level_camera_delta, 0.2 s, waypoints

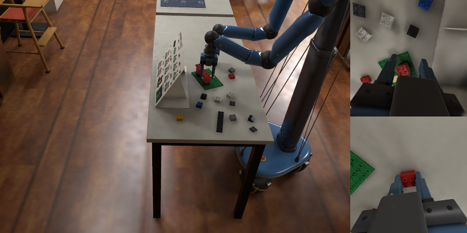R 302 1182 1844, 0 100 0, 14 0 99, 30. L 221 1078 1541, -1 100 -9, -99 0 13, 52. Base. Camera 1203, 2 67 74, 100 -4 0

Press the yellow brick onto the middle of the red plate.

R500500500500500500470 L499502465497517501500 B500500500
